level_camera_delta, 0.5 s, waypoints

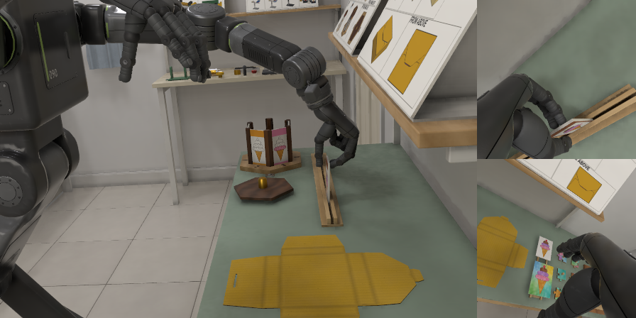R -111 97 698, 0 100 0, 94 0 -33, 96, tips 15 -12 123, 21 106 124, 4 106 125, -13 107 122, -28 104 102. L 176 383 1079, -24 97 6, -97 -25 8, 13, tips 13 -18 124, 20 -45 119, 6 -47 119, -9 -38 59, -21 -38 54. Camera 1259, -3 31 95, 100 9 0

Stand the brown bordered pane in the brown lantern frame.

R500500500 L494503501500500500499t499498500i500500500m500500500r500500500l500500501
